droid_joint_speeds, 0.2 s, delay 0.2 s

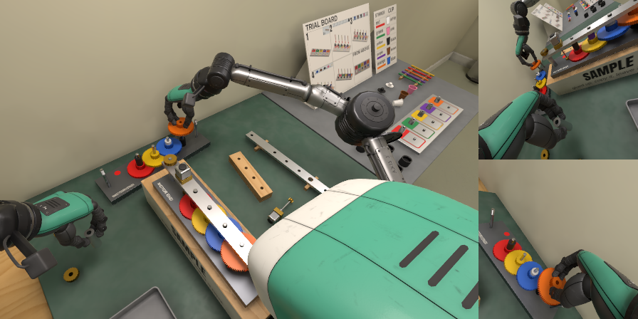R joints 135 27 -104 69 100 -57 18, 726 -73 113, 4 2 -100, 90 43 5, 17, tips 15 33 125, 24 64 125, 7 66 125, -10 42 58, -22 41 53. L joints 105 67 -57 101 111 -85 -27, 537 240 112, -1 0 -100, -43 90 0, 9, tips 15 -34 124, 24 -59 125, 6 -57 126, -10 -42 56, -22 -42 51. Torso joints 86. Base. Camera 201 189 621, 48 -46 -75, -62 -78 8

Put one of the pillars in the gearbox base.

[0.08, -0.02, -0.20, 0.02, 0.14, 0.12, -0.01, 0.98, 0.000, 0.000, 0.000, 0.000, 0.000, 0.000, 0.000, 0.000, 0.000, 0.000, 0.000, 0.000, 0.000, 0.000, 0.000, 0.22, -0.52, -0.09, -0.65, -0.14, -0.16, -0.04, 1.00, 0.000, 0.000, 0.000, 0.000, 0.000, 0.000, 0.000, 0.000, 0.000, 0.000, 0.000, 0.000, 0.000, 0.000, 0.000, 0.011, 0.000, 0.000, 0.00]
